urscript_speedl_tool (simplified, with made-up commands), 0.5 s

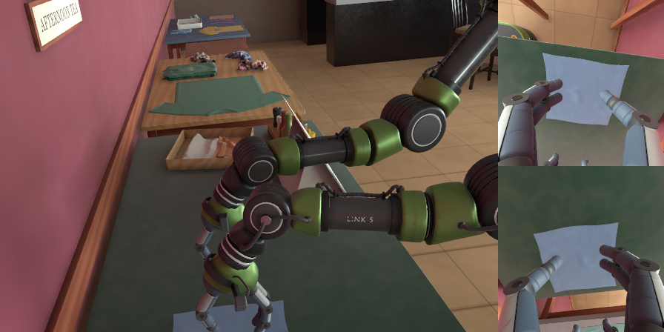R -84 595 806, 1 100 0, 100 -1 7, 55, tips 0 -37 146, 12 35 147, -12 35 147. L -63 595 615, 1 100 0, -99 1 -15, 54, tips 0 36 145, 12 -35 147, -12 -35 147. Base. Camera 743, -3 42 90, 100 7 0

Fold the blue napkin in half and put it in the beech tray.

right: speedl(in_tool([0.001, 0.000, 0.084, 0.00, 0.00, 0.00]), a=5)
right: rq_move(143)
right: set_thumb([0.000, 0.000, 0.000])
right: set_index([0.000, 0.000, 0.000])
right: set_middle([0.000, 0.000, 0.000])
left: speedl(in_tool([-0.001, 0.001, 0.083, 0.00, 0.00, 0.00]), a=5)
left: rq_move(145)
left: set_thumb([0.000, 0.000, 0.000])
left: set_index([0.000, 0.000, 0.000])
left: set_middle([0.000, 0.000, 0.000])
set_base([0.000, 0.000, 0.000])
